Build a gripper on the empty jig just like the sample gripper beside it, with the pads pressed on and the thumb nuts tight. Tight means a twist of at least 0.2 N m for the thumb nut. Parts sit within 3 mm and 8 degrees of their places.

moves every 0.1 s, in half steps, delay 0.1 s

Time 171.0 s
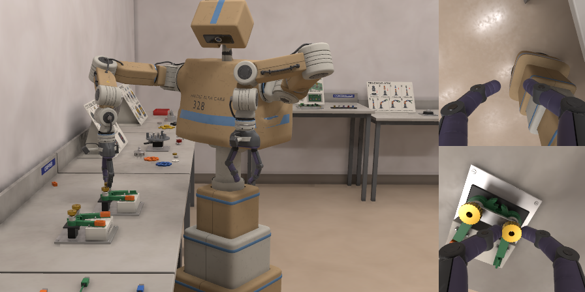C511 R404630727500600501479499598020t500481646i500518646e394536774 L519605650500600500410500543027t500522646i500478646e570519653

R501498502500610500500e498506500
R500498502500610500500
R499496504500610500500e503496497
R499498504500610500500
R501498504500610500500e503498497
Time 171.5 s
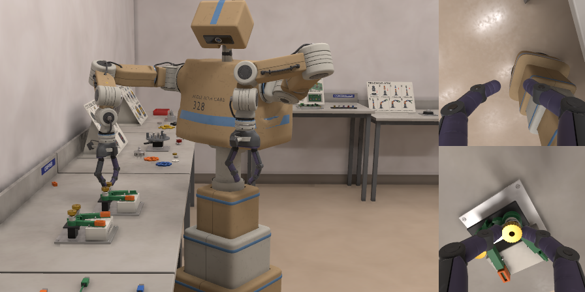C511 R404630727500600500563500578020t500481646i500518646e394537774 L519605650500600500410500543027t500522646i500478646e570519653

R501498502500612500500
R501498502500610500500e503504497
R500498502500612500500e501496496
R500498502500612500500
R500498502500610500500e503502497
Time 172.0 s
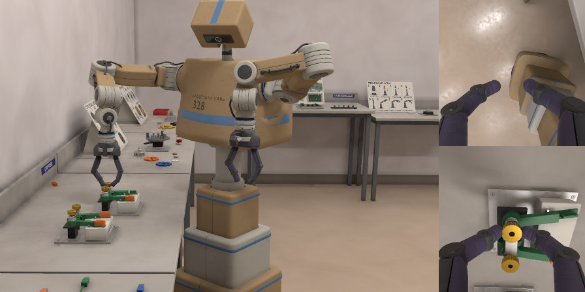C511 R404630727500600500599500490020t500481645i500518646e394537774 L519605650500600500410500543027t500522646i500478646e570518653

R499498504500612500500
R501498504500612502500e503498497
R499498504500612500500
R500498502500612500500e503494495
R499498504500612500500
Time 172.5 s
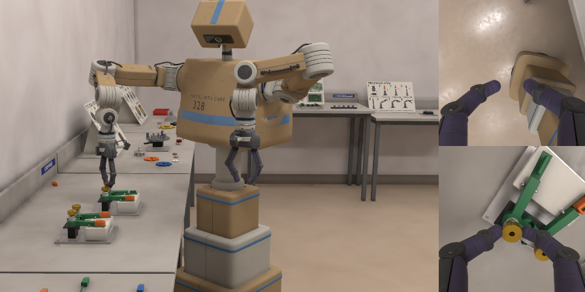C511 R404630727500600500546500411020t500481645i500518646e394538774 L519605650500600500410500543027t500522646i500478646e570519653

R501498504500612500500e500498498
R499498504500608500500e503502497
R499498504500590500500
R499498504500566500500t500508498i500488496
R499498504500536500500t500503499i500496499
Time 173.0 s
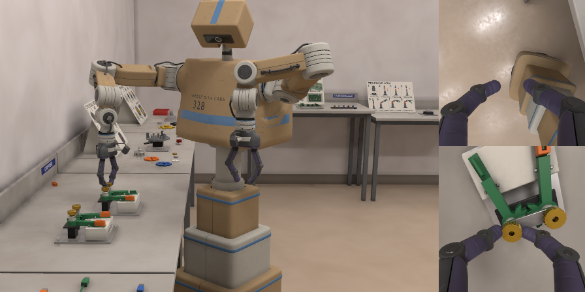C511 R404630726500600501456500410020t500481645i500518646e394538774 L519605650500600500410500543027t500522646i500478646e570518653

R501498504500514500500t500499500i500501500
Rt500497500i500503500
R501498504500496500500t500497500i500503500
R500498502500476500500
R500496502498452500500e505484495
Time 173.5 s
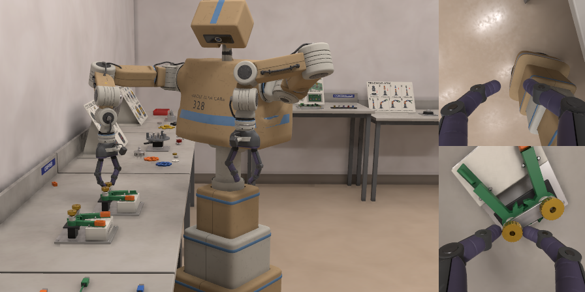C511 R404630727500600501444501417027t500478646i500521647e393539774 L519605650500600500410500543027t500522646i500478646e570519653

R501496502498424500500t500499500i500501500
R503496503500402500500i500501500
R501498502500392500500t500499500i500501500
R500498502500388500500i500501500
R500498502500390500500
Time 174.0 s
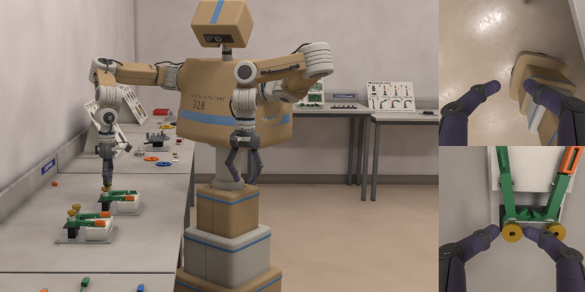C511 R404630727500600501518501402030t500477646i500523647e395534773 L519605650500600500410500543027t500522646i500478646e570518653

R501498502500390500500e511478490
R501496502500390500500
R501496504500388500500
R501496504500390500500e503494497
R501498502500388500500
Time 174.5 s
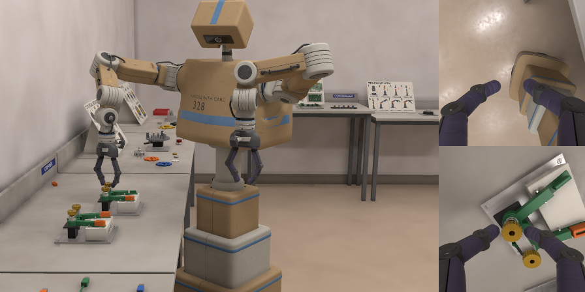C511 R404630727499600501588501452030t500476646i500523647e396530772 L519605650500600500410500543027t500522646i500478646e570519653

R500498502500388498500e500502498
R500498502500390498500e500504498
R499498504500390500500e500504498
R499498504498388500500e500500500
R501498502498388500500e500504498
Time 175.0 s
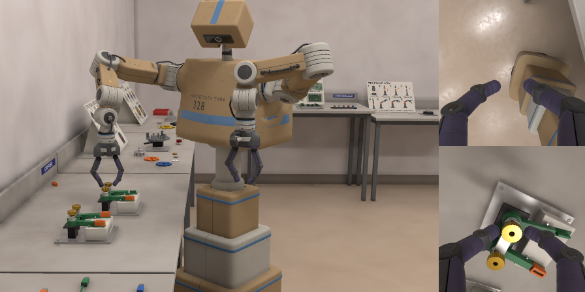C511 R404630727500600501588500548030t500476646i500523647e397529772 L519605650500600500410500543027t500522646i500478646e570519653

R501498502500388500500
R501498502500388500500e503500495
R500496502500388500500e498508500
R501498504500388500500
R499498504500388500500e500504498
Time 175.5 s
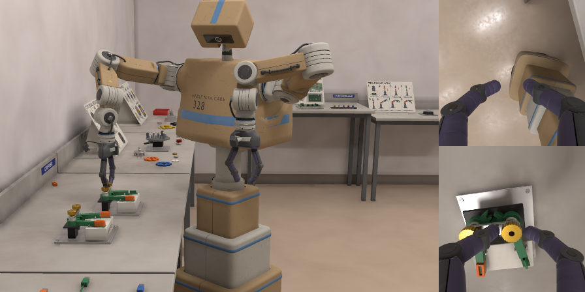C511 R404630726500600501507499600030t500476646i500523647e396529772 L519605650500600500410500543027t500522646i500478646e570518653

R501498502498390500500
R500498502498388500500e500502500
R500496502500386500500e503502495
R501498504500390500500e501508496
R501498504500390500500
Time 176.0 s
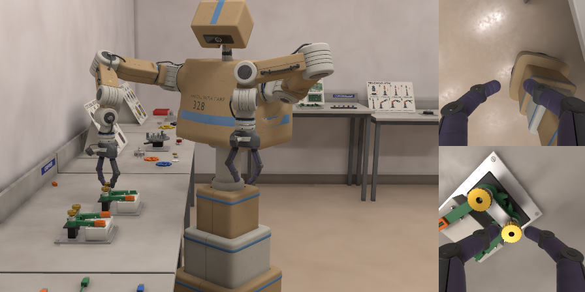C511 R404630727500600500420500560030t500476646i500523647e397529772 L519605650500600500410500543027t500522646i500478646e570519653

R501498504500390500500
R501496502500410500500
R501498502500434500500t500505500i500495500
R500498502500462500500
Rt500505500i500495500
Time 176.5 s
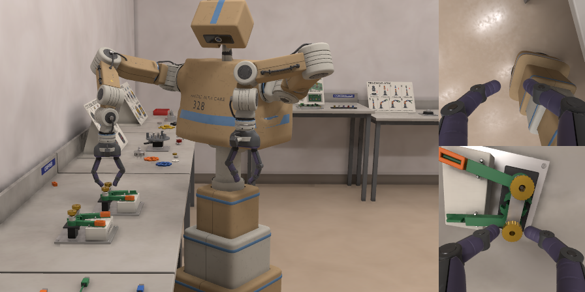C511 R404630727499600501402499480028t500478646i500522647e398527771 L519605650500600500410500543027t500522646i500478646e570519653

Rt500499500i500495500
Rt500504499i500494498
Rt500508497i500489496
Rt500512495i500484493
R501496502498504500500t500511496i500485494
R501496502498522500500t500512496i500484494
